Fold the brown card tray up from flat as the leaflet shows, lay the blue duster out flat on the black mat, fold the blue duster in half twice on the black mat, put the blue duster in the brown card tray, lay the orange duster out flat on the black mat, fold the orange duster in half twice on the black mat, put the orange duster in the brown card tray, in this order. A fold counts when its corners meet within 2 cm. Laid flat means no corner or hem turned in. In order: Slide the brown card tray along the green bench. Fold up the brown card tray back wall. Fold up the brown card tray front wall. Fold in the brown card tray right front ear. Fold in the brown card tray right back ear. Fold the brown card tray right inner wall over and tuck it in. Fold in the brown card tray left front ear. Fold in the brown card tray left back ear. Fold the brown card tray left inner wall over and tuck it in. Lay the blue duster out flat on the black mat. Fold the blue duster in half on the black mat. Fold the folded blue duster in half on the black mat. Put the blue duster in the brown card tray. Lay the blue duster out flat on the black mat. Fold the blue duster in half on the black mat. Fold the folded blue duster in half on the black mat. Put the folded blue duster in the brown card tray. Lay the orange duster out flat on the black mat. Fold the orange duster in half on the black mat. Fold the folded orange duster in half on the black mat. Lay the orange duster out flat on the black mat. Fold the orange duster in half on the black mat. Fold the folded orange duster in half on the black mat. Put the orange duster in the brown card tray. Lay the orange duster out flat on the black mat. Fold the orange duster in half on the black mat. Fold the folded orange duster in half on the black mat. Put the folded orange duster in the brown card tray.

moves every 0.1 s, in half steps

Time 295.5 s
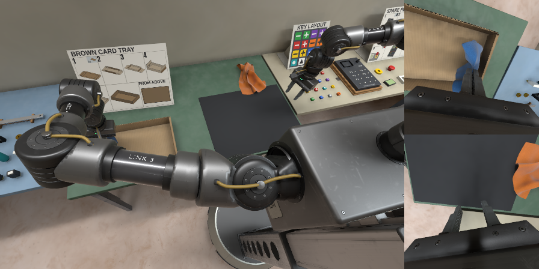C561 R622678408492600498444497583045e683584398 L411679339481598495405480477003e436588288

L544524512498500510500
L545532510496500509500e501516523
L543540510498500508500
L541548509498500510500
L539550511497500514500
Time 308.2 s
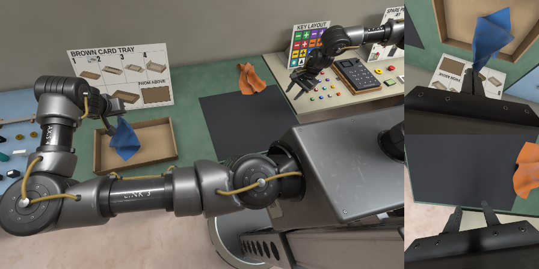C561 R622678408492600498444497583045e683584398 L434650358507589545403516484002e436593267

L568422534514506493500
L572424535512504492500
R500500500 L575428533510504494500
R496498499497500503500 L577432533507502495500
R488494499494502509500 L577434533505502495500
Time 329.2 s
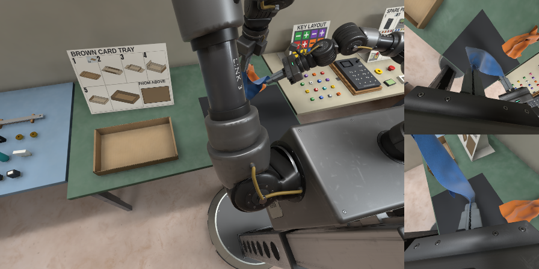C561 R581648400431572500500500600002e691595396 L544616380503600501569497573002e501523333

R552452450494484462500 L490532443488516497500
R551454448494484462500 L495532441488516497500
R547460445494484462500 L499532440489516495500
R546466441494484462500 L503532441491514496500
R545476434495484460500 L503532441490514498500
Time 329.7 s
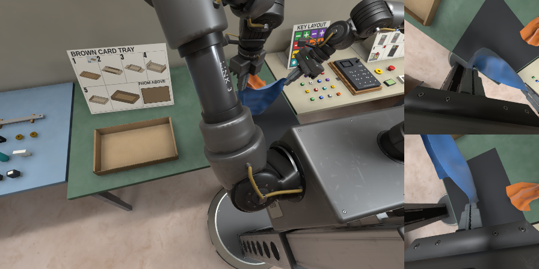C561 R594637387457590489488506599002e685574396 L543624366505599491578501563002e494526333

R542484430494484462500 L505532442490514498500
R541496425494484462500e444444496 L507532442490514498500e494508507
R539502418494484462500e439438490 L509532443492512498500
R539508416494484462500e433436487 L509532443492512498500
R537512416495486466500 L509532443492512498500
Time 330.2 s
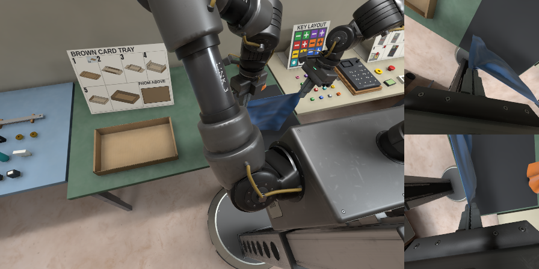C561 R604636369489598483479515597002e672559394 L545632351505599484584504553002e493529335

R530510431494488470500 L507526450492510498500
R521508449495490478500 L506522464494508499500
R514504474497494487500 L502512482
R508502490
R505500497
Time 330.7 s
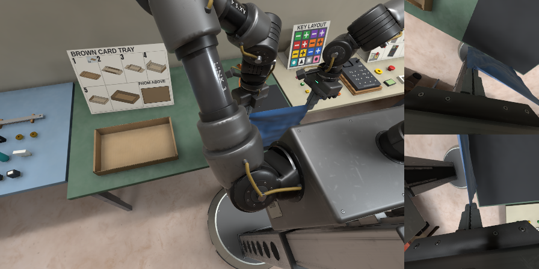C561 R608638358505598480476520595002e662556393 L546637344506598480588505548002e493531338

hold
hold
hold
hold
hold
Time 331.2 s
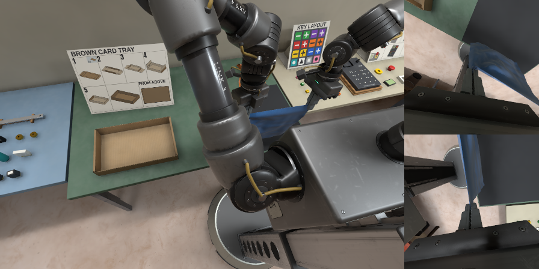C561 R608638358505598480476520595002e662556393 L546637344506598480588505548002e493531338

hold
hold
hold
hold
hold
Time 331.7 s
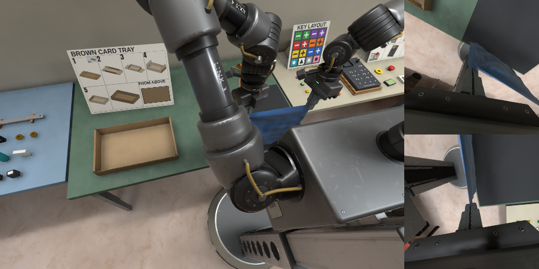C561 R608638358505598480476520595002e662556393 L546637344506598480588505548002e493531338

hold
hold
hold
hold
hold
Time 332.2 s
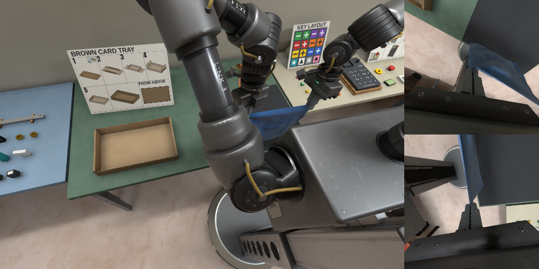C561 R608638358505598480476520595002e662556393 L546637344506598480588505548002e493531338

hold
hold
hold
hold
hold
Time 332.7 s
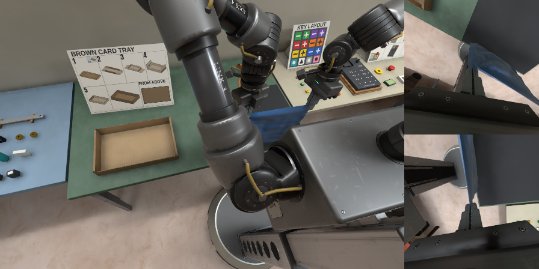C561 R608638358505598480476520595002e662556393 L546637344506598480588505548002e493531338

hold
hold
hold
hold
hold
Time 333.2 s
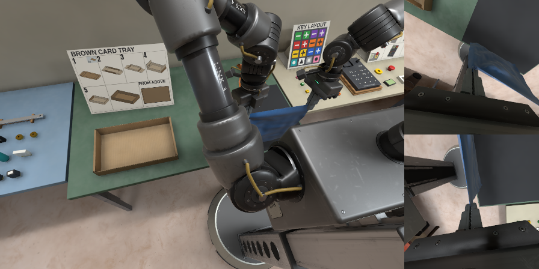C561 R608638358505598480476520595002e662556393 L546637344506598480588505548002e493531338

hold
hold
hold
hold
hold
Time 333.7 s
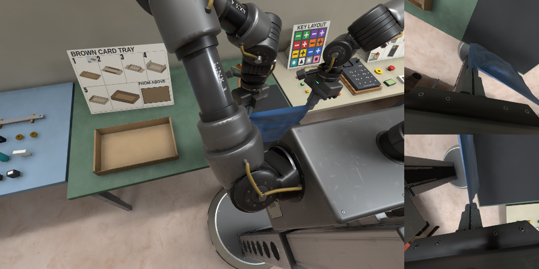C561 R608638358505598480476520595002e662556393 L546637344506598480588505548002e493531338

hold
hold
hold
hold
hold
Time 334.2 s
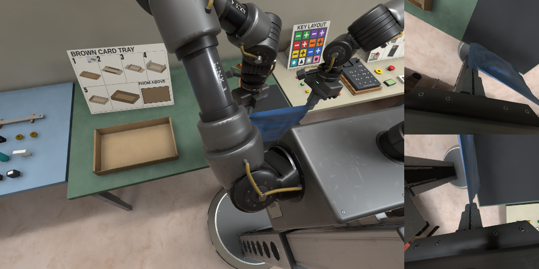C561 R608638358505598480476520595002e662556393 L546637344506598480588505548002e493531338

hold
hold
R500512500 L498512500500496502500
R499526504 L500526498499492504500
R497538512e487522511 L499538506499492504500
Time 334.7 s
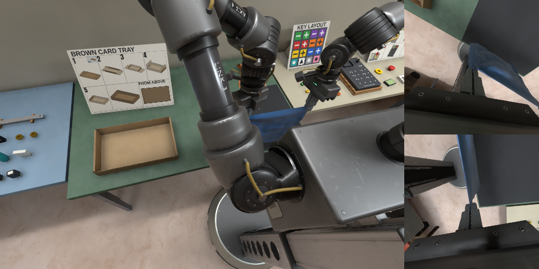C561 R608641358505598480476521595002e661557394 L547640343506598480586506551002e493533340

R498542520 L496542518501492504500
R495542532 L491540533502492502500
R490538543 L488538544502490502500e505526526
R485538556502500500500e491510504 L483538558502490502500e500534527
R481542566 L480542569503492505500e492554535
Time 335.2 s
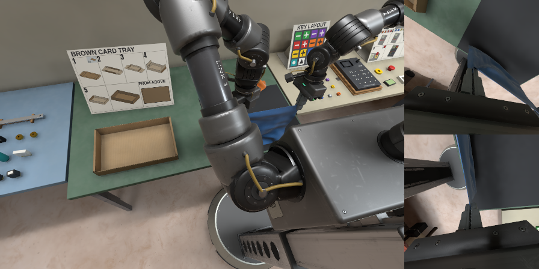C561 R606651368505598480476521595002e659563397 L545650353506598481582506556002e494540347

R479554575e482522506 L479554575501492504500
R479568577 L479566577501492504500
R480576580502500500500 L479576577503490503500e498574545
R481582578 L479580577503490503500e494584544
R481584578 L477584577503490503500
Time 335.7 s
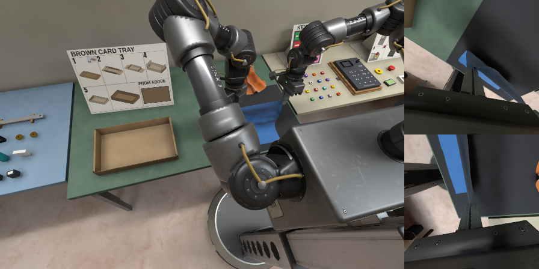C561 R601668387505598480476520595002e654572400 L540667372505598482578507562002e493558358

R481586576 L477584577503492503500
R481586576504500501500 L477586577503492503500
R483584574 L477586575503492505500
R484582572 L478582573503490505500
R485578568 L478576569503490503500
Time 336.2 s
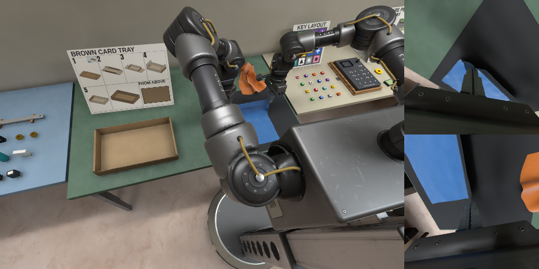C561 R596688405505598481476519595002e645587401 L535687390505599483573508567002e498576366

R486574564 L477570565503490503500
R487566559 L479564559503492503500
R490554547 L483552549503492505500
R492540535504498501500 L485540538503492505500
R495522521 L491522523
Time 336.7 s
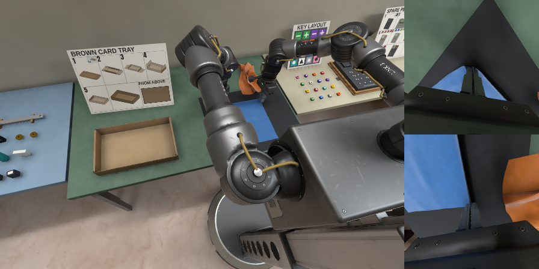C561 R593701416504598482476519595002e634599399 L532700401504599485569508572002e504589370

L494508509502496502500
hold
hold
hold
R501504504500500500514 L496500499500498502514
R500504510500500500516 L498502500500498502518
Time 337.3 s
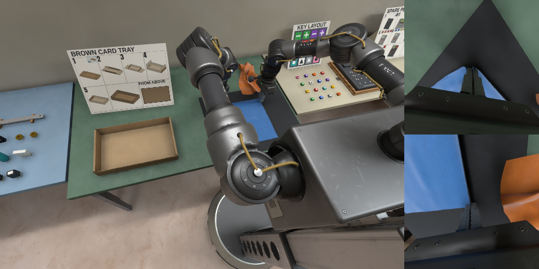C561 R593702418504598483475517595005e634600399 L532701402504599486568508573002e505591370

R497502512 L495502503
R495498511 L492502507502500500513
R497498514502500500500 L488502510
R497500516504500501500 L485502513504500501500
R494502517506500501500 L480502518506500501500
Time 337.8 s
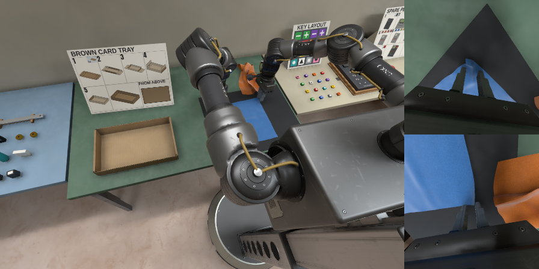C561 R592702421504599484475516596018e631601399 L530702404504599487568507573026e504591370

R494502519506500501505 L477504520506500501500
R496502520506500501500 L477504521506500501500
R496502520 L477504521504500501505
R496502520504500501497 L477502521506500501500
R494500517506500501500 L477500521
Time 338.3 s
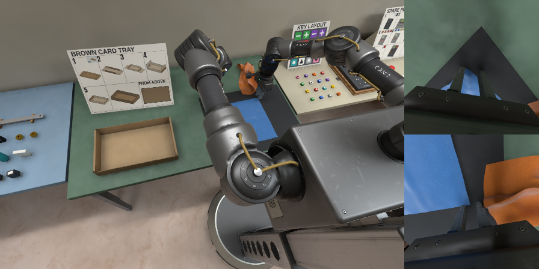C561 R591702426503599488475512596023e629602398 L524702409503600492568504573031e503592370

R497496514506500501500 L477496520506500501497
R497488512506500501500 L482490518506500501500
R498476510508500502500 L484478515506500501500
R499466506510500502500 L490468510506500501500
R500454500512500503500 L496454501507500504500
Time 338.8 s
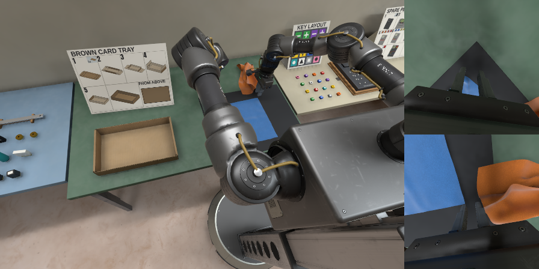C561 R590698429502600494475506597020e631598399 L520699413502600496568502573028e501590369

R501452494512500503500 L503450495507500504500
R501464494 L504464493
R501486496503500503500 L501486496502500500500
hold
R500502502500500500500
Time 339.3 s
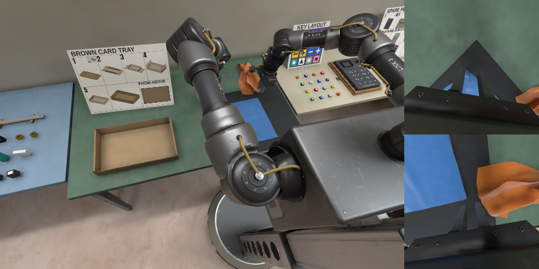C561 R590692428500600500475500597020e637593400 L520692412500600500568500573028e499583368

hold
R501500496 L503498497500490500500
R502500490 L504498491500470500500
R504502480500500500505 L506500481500442500504e473518492
R507502471 L508500471500416500500
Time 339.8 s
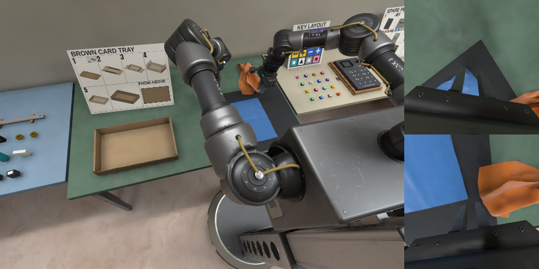C561 R591692426500600500475500597024e638593400 L521692411500600500553500585028e496584367

R509502461 L511500461500400500500
R508502453 L514500454500394500500
R512502447502502500500e524490503 L518500449500394500500
R513504441 L518502445500392500500
R513504439502500500505 L517502442498392500500
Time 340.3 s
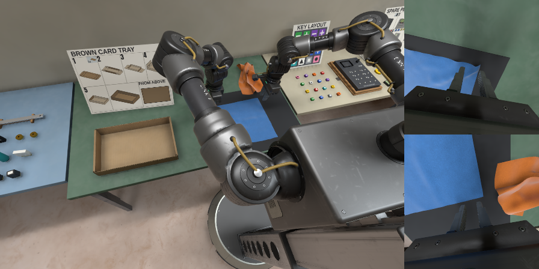C561 R593693415500600501476499597025e644591401 L524692399500600500467500595032e487590363

R514506438500500500500 L518502436498392500500
R512508435500500500504 L521504435498394500500
R513508431 L521504433500392502500
R515508432 L521504435500392502504
R515508432500502500500 L521504435500392500500e486520491
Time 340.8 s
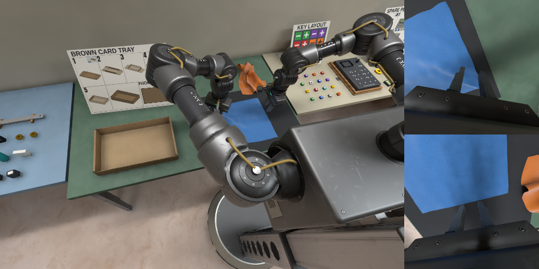C561 R596695398500600502476498597029e648593402 L529693384500600500405500531032e480597360

R516510430502502500503 L521506435500392500500
R515510432 L521508435498392500500e500510500
R512510447e494508499 L517508451498414500500e505496503
R506504475 L508502473498454500500
hold
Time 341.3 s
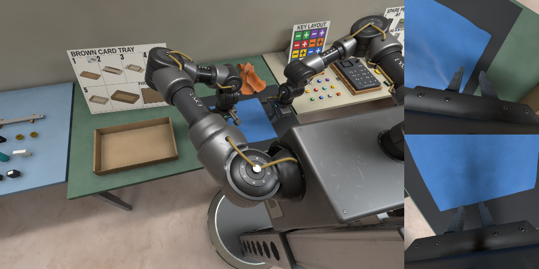C561 R599696385499600503477497597032e648594402 L533694371500600500409500458036e480598359

R500504498 L498504498500498500503
hold
hold
L502498500500500500497
hold
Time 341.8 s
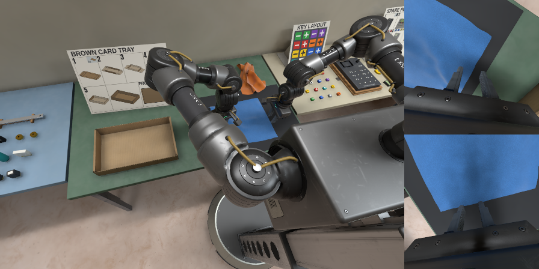C561 R599697385500600503477497597032e647595402 L533694371500600500410500457037e480598359

L500500500
hold
hold
hold
R505504477500500500505 L507504477500460500500
R508508453500500500504 L514508456500418500505
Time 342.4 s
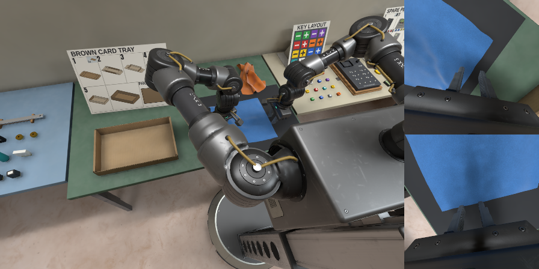C561 R600697382500600503477497597037e647595402 L534695368500600500418500443034e480599359

R512512439 L517512442500394500500
R511510443502500500500 L516514446500394500500e513514507
R509510451 L515516452498394500500
R508510457 L513516458498394500500
R507508467 L512516466498408500500
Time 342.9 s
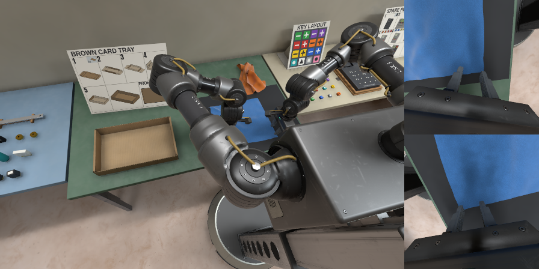C561 R602700370499600504477496597036e643600401 L538699356501600500494500400039e482605360

R505506477 L505514477500428502500e511514505
R503502486 L503508486500458502503
hold
hold
L500498502500500500495
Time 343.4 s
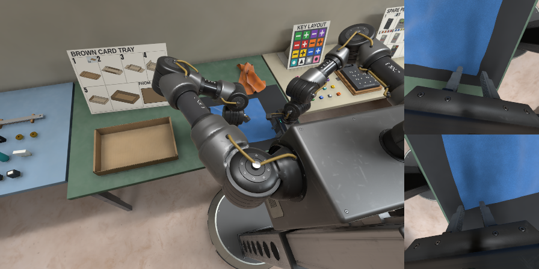C561 R603700367499600504477496597036e642601401 L538700354500600500519500402042e483607361

hold
L500500500
L500500500500500500505
hold
hold
R500508500 L500510498502502500500
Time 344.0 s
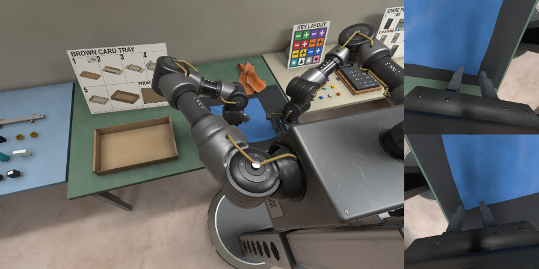C561 R603700367499600504477496597036e642601401 L538700354500600500520500402037e483606360

R500518498 L501518496504502501500
R502522498 L501522496506502501500
R500518500 L498518498
R500512500 L498514498504502501500
R500508498502500500496 L500508498502502498495
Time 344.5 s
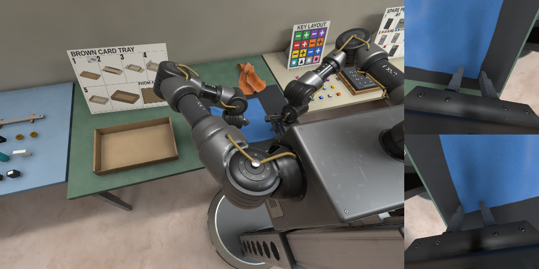C561 R603704367499600504477496597035e642605400 L538704353499600503518503402037e484610360

R500504502 L500504500
R499504504502500500491 L499502504502500500490
R498504508 L498502508
R498504510502500500494 L500502510502500500494
R498504510504502501500 L499502512504500501500
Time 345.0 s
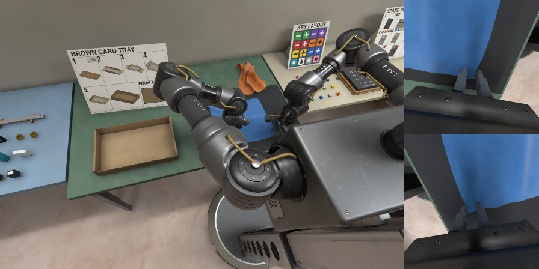C561 R603704368499600505477495597021e642605400 L538705354499600504518504402022e484611360

R498504510504500501495 L498502510504500501494
R498504508504500501500 L498502510504500501500
R498504510506500501495e492494500 L498502510506500501495
R498502510506500501500 L498502510508500502500
R498502510508500502497 L498502508508500502497
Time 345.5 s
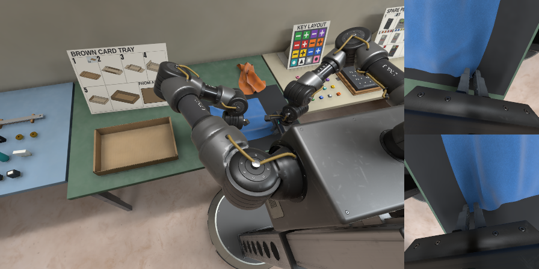C561 R602704370498600509477491597006e641604400 L538704356498600509517509402006e484611360

R498502508 L498502510
R500502508506500501494 L498502508504500501495
R500502508 L498502510
R499500506 L498500508
hold
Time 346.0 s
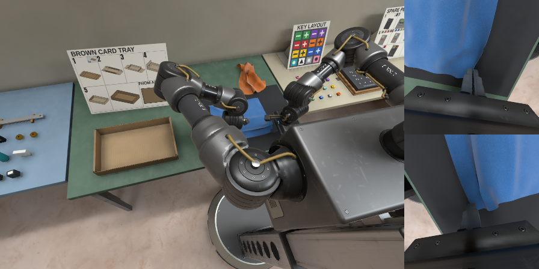C561 R602704371497599512477488597000e640604400 L537704357498599511517511402002e484611360

hold
hold
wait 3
R500500498500500500514
R501502496500500500511
R501502494498500500500
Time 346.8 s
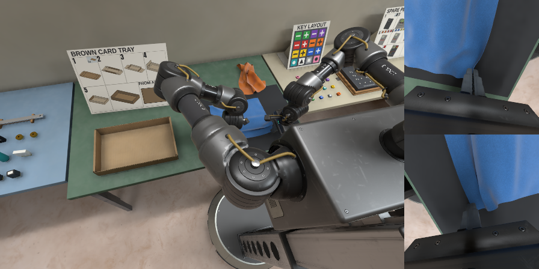C561 R602704371497599512477488597004e640604400 L537704357498599511517511402002e484611360

R502502492496500499516
R504502493494500499500
R504502493492500498510
R504504493
R502504492494500499506
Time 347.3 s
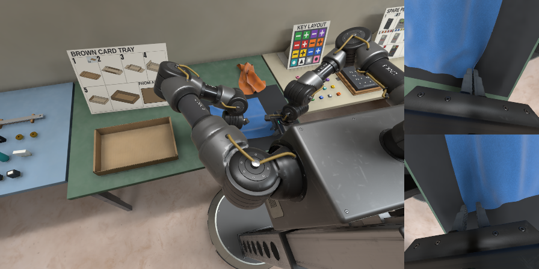C561 R602704369498600508477492597026e641604400 L537704357498599511517511402002e484611360

R502504492
R502504492496502499505
R502504492
R502504492496500499506
R502502492
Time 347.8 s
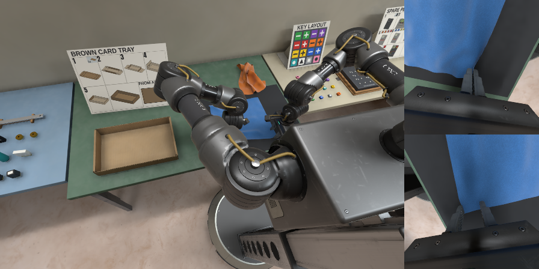C561 R602704368499600504477495597037e642604400 L537704357498599511517511402002e484611360

R502504492
hold
hold
hold
R502504498497500497500
R502506500495500497495
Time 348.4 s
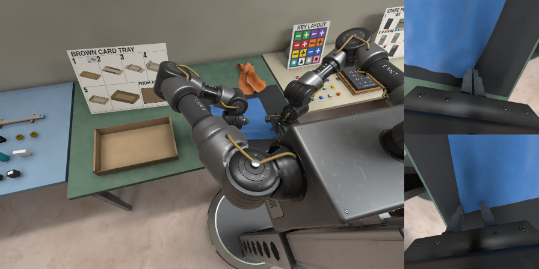C561 R603704367499600504477496597037e642604400 L537704357498599511517511402002e484611360

R502506502496500499500
R501506506500500500489
R498506508
R498506508502500500494
R498506508
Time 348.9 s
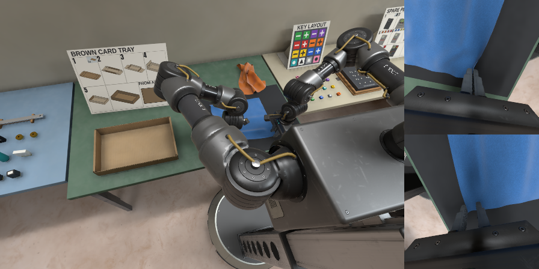C561 R602704368500600502477498597021e643604401 L537704357498599511517511402002e484611360

R500506510502500500495
R500506510
R500506510504500501494
R500506510
R500504510504500501497
